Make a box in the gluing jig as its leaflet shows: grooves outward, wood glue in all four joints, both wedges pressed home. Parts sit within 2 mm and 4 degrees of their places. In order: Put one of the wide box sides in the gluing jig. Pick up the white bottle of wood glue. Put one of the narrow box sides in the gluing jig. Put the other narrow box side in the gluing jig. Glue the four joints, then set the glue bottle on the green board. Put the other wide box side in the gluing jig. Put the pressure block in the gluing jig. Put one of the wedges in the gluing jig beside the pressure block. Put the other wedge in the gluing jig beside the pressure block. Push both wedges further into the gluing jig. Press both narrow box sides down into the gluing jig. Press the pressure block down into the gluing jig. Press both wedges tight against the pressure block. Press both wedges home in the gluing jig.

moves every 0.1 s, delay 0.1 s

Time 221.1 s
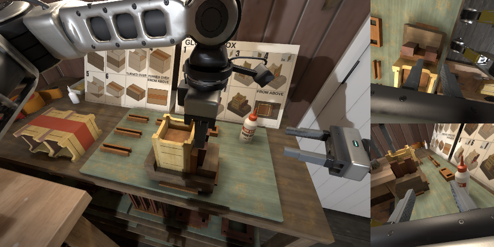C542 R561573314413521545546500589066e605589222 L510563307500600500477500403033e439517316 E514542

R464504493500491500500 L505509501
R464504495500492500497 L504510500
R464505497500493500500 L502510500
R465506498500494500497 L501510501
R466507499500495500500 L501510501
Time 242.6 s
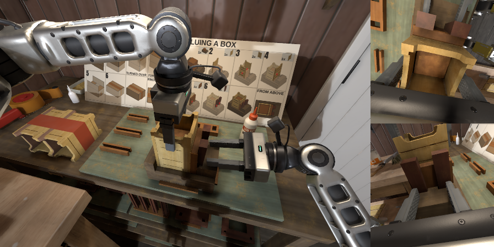C542 R516582312404519523523500597051e588597235 L496570317500600500477500403087e424523313 E514542

L500488500
L500488500
L500487500
L501487500e501490499
L501488500
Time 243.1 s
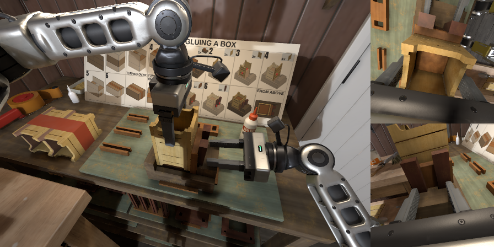C542 R516582312404519523523500597051e588597235 L496566317500600500477500403087e425521313 E514542

L500489501
L500491501
L500493500
hold
hold
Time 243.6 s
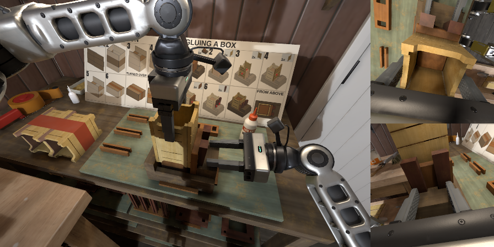C542 R516582312404519523523500597051e588597235 L496563317500600500477500403087e425519313 E514542

hold
hold
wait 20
R501505500 L501498501
R501503500 L500499501
R501500500
